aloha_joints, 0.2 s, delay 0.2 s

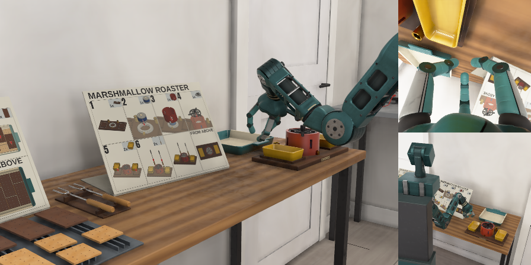R joints 18 28 98 -44 -103 -87, 548 -246 106, 44 -22 -87, 50 86 4, 29, tips 0 -22 152, 20 12 152, -19 11 152. Torso joints 690. Base. Camera 91 1180 408, 42 -89 -20, -90 -43 0
[0.322, 0.495, 1.718, -0.772, -1.792, -1.512, 0.19, 0.000, -0.022, 0.152, 0.020, 0.012, 0.152, -0.019, 0.011, 0.152, 0.690, 0.000, 0.000, 0.000]

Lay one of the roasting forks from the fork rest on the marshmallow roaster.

[0.305, 0.580, 1.645, -0.508, -1.903, -0.875, 0.19, 0.000, -0.022, 0.152, 0.020, 0.012, 0.152, -0.019, 0.011, 0.152, 0.690, 0.000, 0.000, 0.000]
